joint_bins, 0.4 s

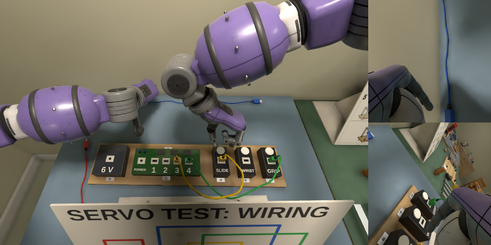R joints 118 14 -121 107 -73 101 -7, 321 -107 928, -38 -4 -93, -2 -100 5, 14, tips 15 27 124, 15 67 125, 6 43 74, -10 40 66. L joints 76 46 -86 113 6 -63 27, 524 151 870, 46 45 -77, -70 72 1, 13, tips 15 -27 125, 15 -66 126, 6 -44 74, -10 -40 66. Torso joints 467. Base. Head 0 59. Camera 137 0 1340, 52 0 -86, 0 -100 0

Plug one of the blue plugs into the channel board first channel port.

128 128 128 128 128 128 128 37 128 128 128 128 128 128 128 128 128 128 128 128 126 125 128 120 126 133 128 33 128 128 128 128 128 128 128 128 128 128 128 128 128 128 128 128 128 128
